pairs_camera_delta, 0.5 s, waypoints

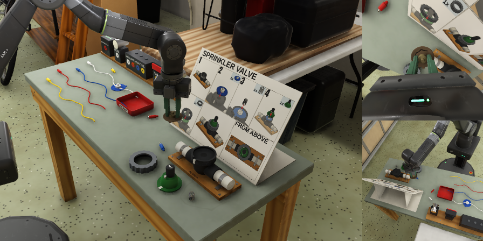R -27 -25 1213, 0 84 55, 98 12 -18, 23. Camera 770, 0 -84 -55

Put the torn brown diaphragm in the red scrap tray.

position x=-86 y=-64 z=+122 rotation rx=+0.0 ry=-28.9 rz=-18.9 grip=-5
